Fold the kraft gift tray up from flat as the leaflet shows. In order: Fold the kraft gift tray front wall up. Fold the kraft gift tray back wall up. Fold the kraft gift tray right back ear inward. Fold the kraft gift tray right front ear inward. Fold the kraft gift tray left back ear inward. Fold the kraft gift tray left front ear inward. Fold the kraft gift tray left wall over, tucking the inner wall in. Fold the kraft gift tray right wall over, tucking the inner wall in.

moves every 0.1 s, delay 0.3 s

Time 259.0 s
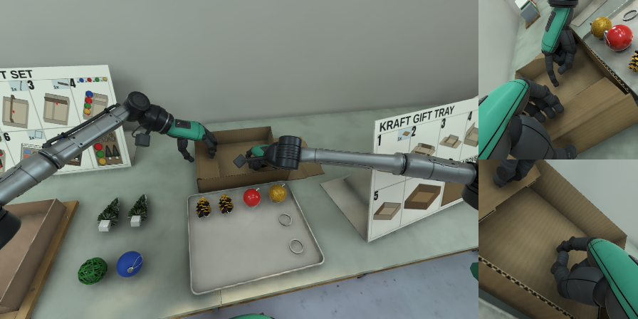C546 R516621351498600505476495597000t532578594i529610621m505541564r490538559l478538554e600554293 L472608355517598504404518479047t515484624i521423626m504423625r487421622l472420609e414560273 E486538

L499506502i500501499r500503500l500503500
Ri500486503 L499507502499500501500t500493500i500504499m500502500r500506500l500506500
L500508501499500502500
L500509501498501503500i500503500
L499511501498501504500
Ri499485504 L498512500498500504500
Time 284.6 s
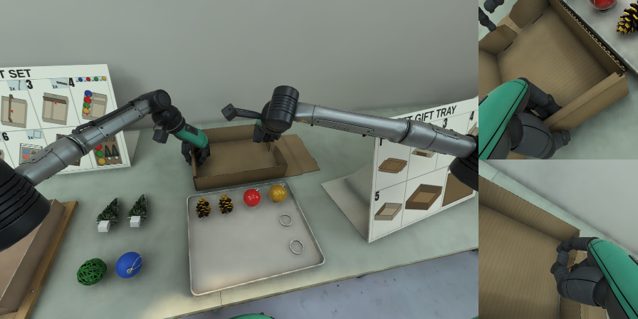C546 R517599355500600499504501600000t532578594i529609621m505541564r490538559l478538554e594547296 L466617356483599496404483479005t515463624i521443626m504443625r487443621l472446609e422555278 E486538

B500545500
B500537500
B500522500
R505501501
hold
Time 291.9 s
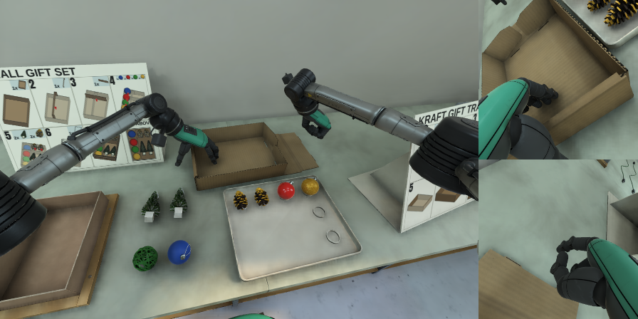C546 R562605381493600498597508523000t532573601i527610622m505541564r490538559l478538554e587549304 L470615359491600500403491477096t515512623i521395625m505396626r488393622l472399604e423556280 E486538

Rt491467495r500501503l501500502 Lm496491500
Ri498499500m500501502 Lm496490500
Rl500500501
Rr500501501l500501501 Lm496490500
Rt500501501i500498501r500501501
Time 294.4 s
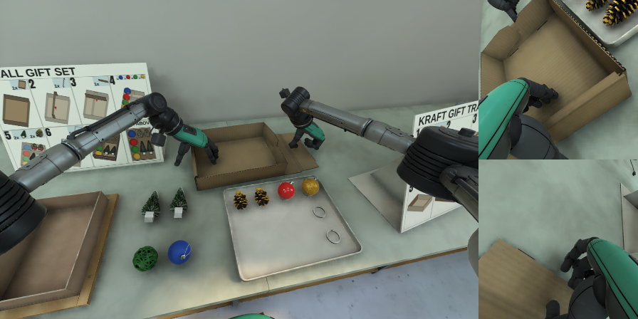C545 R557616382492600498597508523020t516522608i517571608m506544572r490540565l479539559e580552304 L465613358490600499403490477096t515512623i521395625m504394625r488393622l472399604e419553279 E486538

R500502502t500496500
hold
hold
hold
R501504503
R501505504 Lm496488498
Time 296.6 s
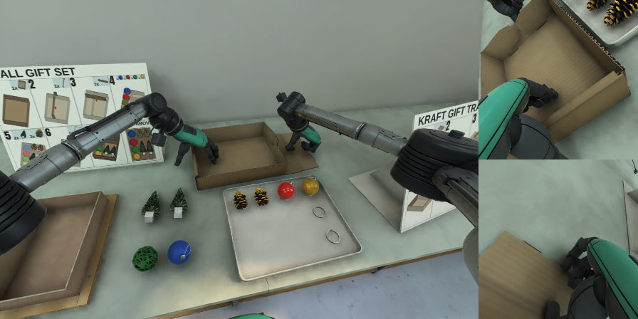C546 R560621382492600499597508523029t516517607i516578607m506544574r490541566l479539560e582555305 L469615359490600499403491477096t515512623i521395625m503392625r488393622l472398604e423556280 E486538

hold
Ri500497501
Lm499496500
R498504501
R497504501i500497501
R496504500
R496504500i500496501
Lm499496501
Ri500494500 Lm499497501
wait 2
R496503500i501493500
R495501500 Lm498497502
R495499500i501492499
R495498500
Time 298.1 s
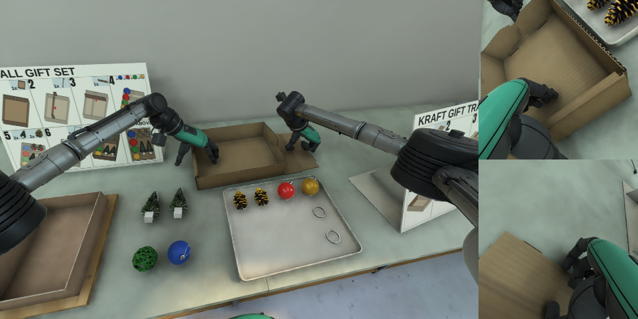C546 R559621382492600499597508523029t516517607i516579608m506544574r490541566l479539560e581555305 L469615359490600499403490477096t515512623i521395625m504393625r488393622l472398604e423556280 E486538

R495496501
R495494500i501490497
R494494500
R494495500i501489496 Lm498496500
R494497500i501489496
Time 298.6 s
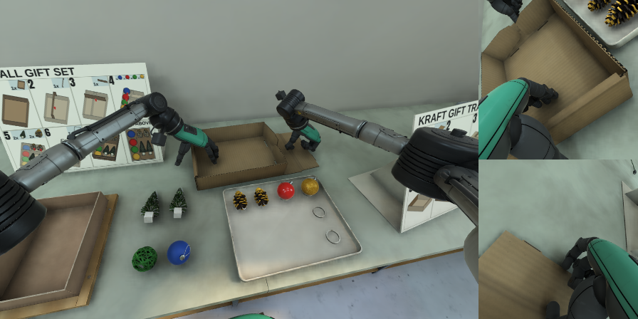C546 R559619382492600498597508523030t516517607i516580609m506544574r490541566l479539560e582554305 L470615359490600500403491477096t515512623i521395625m504394626r488393622l472398604e423556280 E486538

Ri501488496 Lm498495500
hold
hold
R493501500i501488496
R493500500
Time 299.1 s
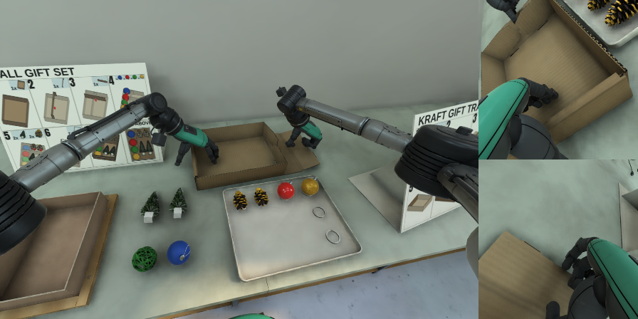C546 R559616381492600499597508523029t516517607i516579608m506544574r490541566l479539560e582553305 L469615359490600499403490477096t515512623i521395625m504394625r488393622l472398604e423556280 E486538

R492499500
R491498500
R491498500
R491498500i501488497
R491498500
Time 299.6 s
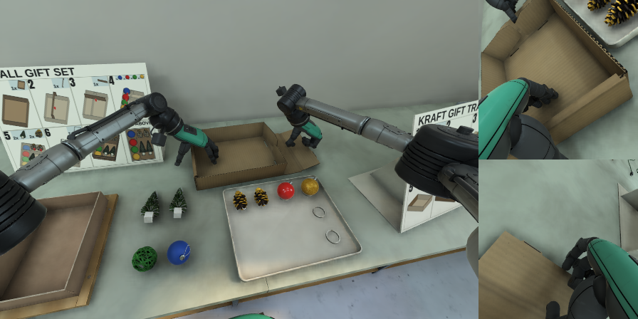C546 R558615381492600499597508522029t516517607i516578607m506544574r490541566l479539560e582553305 L469615359490600499403490477096t515512623i521395625m504394625r488393622l472398604e423556280 E486538

R491499500i501487497 Lm499494500
R491499500
R491499500
R491499500
R491499500
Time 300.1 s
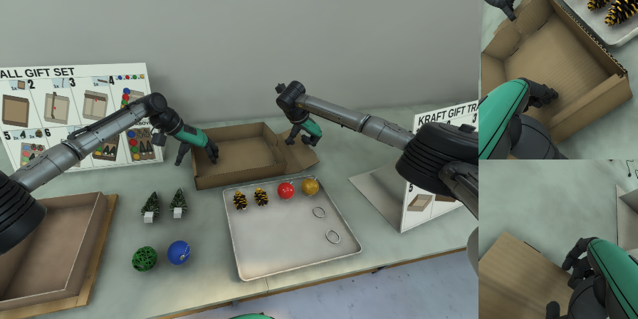C546 R557613381492600499597508522029t516517607i516578607m506544574r490541566l479539560e582552305 L469615359490600499403490477096t515512623i521395625m504394625r488393622l472398603e423556280 E486538

R491500500 Lm499494501
Ri501488497
R493503501
hold
hold
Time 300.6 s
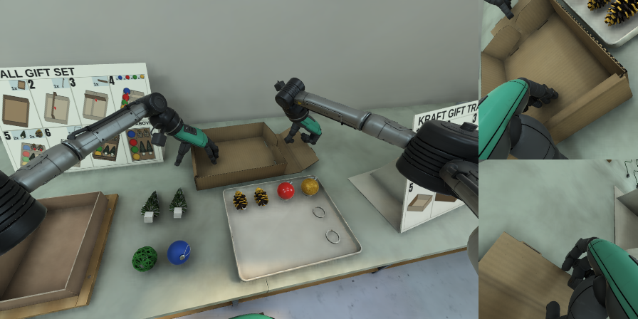C546 R556611381492600499597508522028t516517607i516576607m506544574r490541566l479539560e582551305 L469615359490600500403490477096t515512623i521395625m504394625r488393622l472398603e423556280 E486538

hold
R492503501i501491499
R491502501
R490501500 Lm499493500
R489501500i500491499
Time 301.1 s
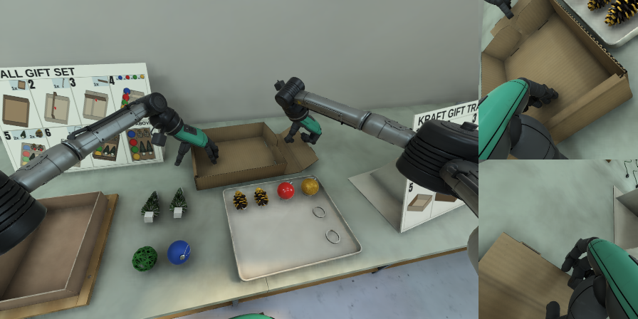C546 R556611381492600499597508522027t516517607i516575606m506544574r490541566l479539560e582551305 L469615359490600500403490477096t515512623i521395625m504394626r488393622l472398603e423556280 E486538

R489501500
R490502500i500492500
R490502501
R490502501 Lm499494500
Ri500492499
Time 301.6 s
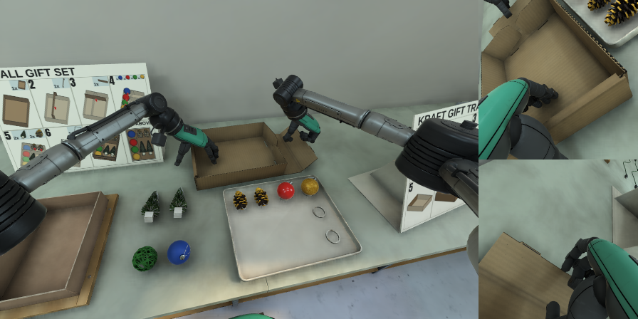C546 R554609380492600499597508522027t516517607i516576607m506544574r490541566l479539560e582551306 L469615359490600500403490477096t515512623i521395625m504393625r488393622l472398603e423556280 E486538

R493504501
hold
Ri500493500
Ri500494500
hold
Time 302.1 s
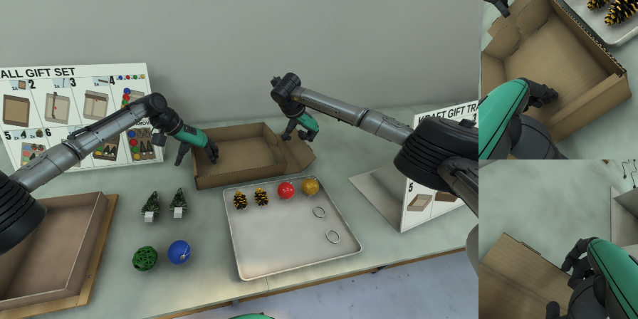C546 R553607380493600499597507522027t516517607i516575607m506544574r490541566l479539560e581550306 L469615359490600500403490477096t515512623i521395625m504393625r488393622l472398603e423556280 E486538

R494505501i500495500
R492505501
R491504501 Lm500495500
R491504501i500495501
R492504501
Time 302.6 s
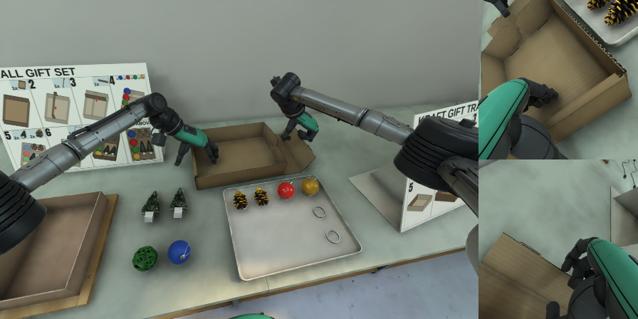C546 R552607380493600499597508522027t516517607i516575607m506544574r490541566l479539560e581550306 L469615359490600500403490477096t515512623i521395625m504393625r488393622l472398603e423556280 E486538

R492504501i500496501 Ll500498499
R491505501 L500514499
R492505501
hold
Ri499497501
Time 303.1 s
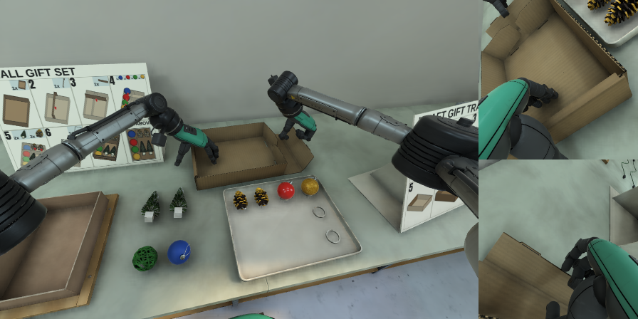C546 R550606380493600499597507522028t516517607i516576607m506544574r490541566l479539560e580550307 L469615359490600500403490477096t515512623i521395625m504393625r488393622l472397603e423556280 E486538

L499513499
Lm500496501
Ri499498502 L499514499
R498506502499499500500
R501505502
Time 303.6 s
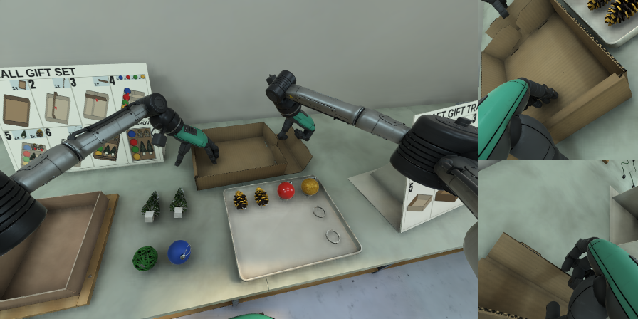C546 R550606379493600499597507522028t516517607i516576607m506544574r490541566l479539560e580550307 L469615359490600500403491477096t515512623i521395625m504393625r488393622l472396602e423556280 E486538

R504503503499499500500i499498501
R507502504499498500500
R509501504
R512499504500499501500i500501499
R513499505500500502500i500502499
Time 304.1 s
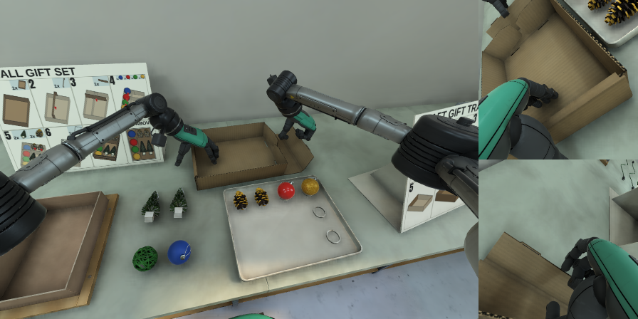C546 R551606380493600499597507523027t516517607i516575609m506544574r490541566l479539560e581550306 L470615359491600500403491477096t515512623i521395625m504393625r488393622l472396602e423556280 E486538

R512500506499500504500i500502499 Lm499497502
R511501506498499505500
R510502506498499505500
R507502505499500504500 Lm499496501
R504502503
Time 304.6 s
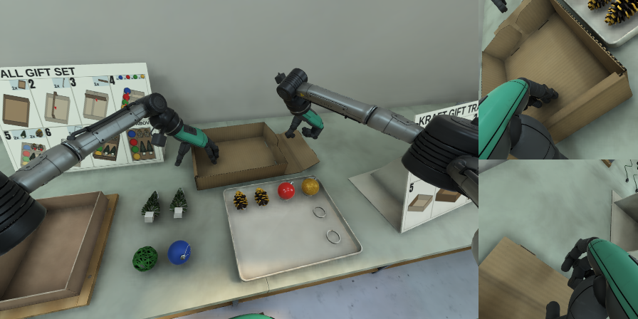C546 R556605381490600498596510524028t516517607i516576608m506544574r490541566l479539560e584549305 L470615359491600500403491477096t515512623i521395625m504393625r488393622l472396602e423556280 E486538

R502501503500500501500
hold
L499514499
hold
Lm498496501
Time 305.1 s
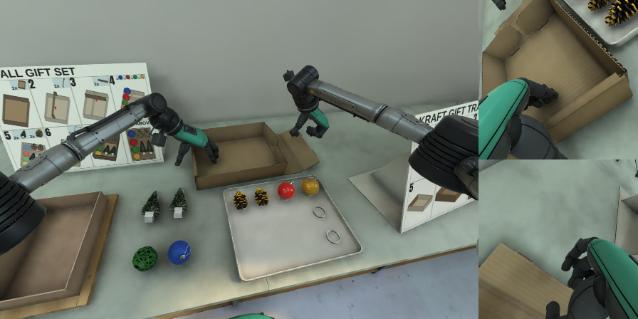C546 R559605382484599496595516525028t516517607i516577608m506544574r490541566l479539560e587549304 L470615359491600500403491477096t515512623i521395625m504394625r488393622l472396602e423556280 E486538

R500503501
R500504501
R502507501499501499500
R503510501499501497500 Lm498496500
R502513501500501497500
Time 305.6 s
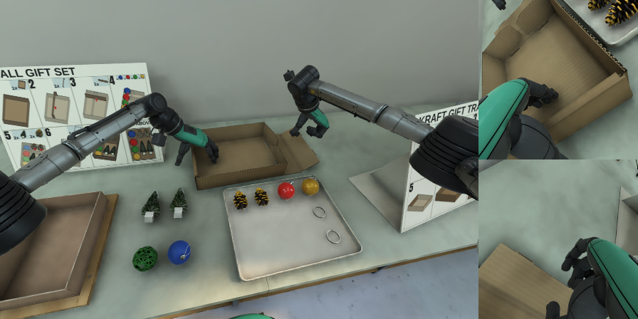C546 R559605382484599497595516525028t516517607i516577608m506544574r490541566l479539560e587549304 L470615359491600500403491477096t515512623i521395625m504394626r488393622l472396602e423556280 E486538

R501516501500501497500
R501517501
R500518502
R499518502
R498516502
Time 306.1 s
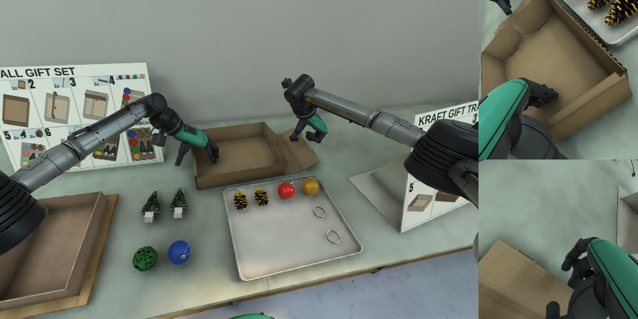C546 R561612382489599496597512523028t516517607i516577608m506544574r490541566l479539560e585551304 L470615359491600500403491477096t515512623i521395625m504393625r488393622l472396602e423556280 E486538

R495512500
R489508499
R486505498 Lm498496502
R487502499
R488498499
